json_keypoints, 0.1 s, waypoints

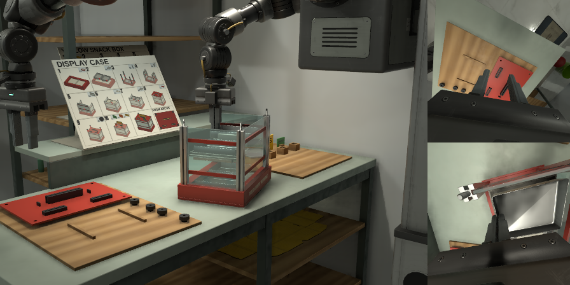R 550 -91 168, -1 0 -100, -95 -30 0, 2. L 633 482 216, 0 0 -100, 99 11 0, 40. Base. Camera -358 1064 454, 61 -76 -22, -78 -62 0
{"right": {"points": [550.6, -91.5, 288.3, 560.6, -88.1, 168.3, 539.3, -94.7, 168.4]}, "left": {"points": [633.0, 482.3, 335.8, 662.9, 485.4, 215.8, 603.1, 478.8, 215.8]}, "base": [0.0, 0.0, 0.000]}

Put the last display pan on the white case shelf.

{"right": {"points": [550.8, -91.3, 277.1, 559.8, -88.2, 157.1, 540.5, -94.3, 157.2]}, "left": {"points": [633.1, 481.5, 336.4, 663.2, 484.7, 216.4, 603.3, 478.9, 216.4]}, "base": [0.0, 0.0, -0.001]}
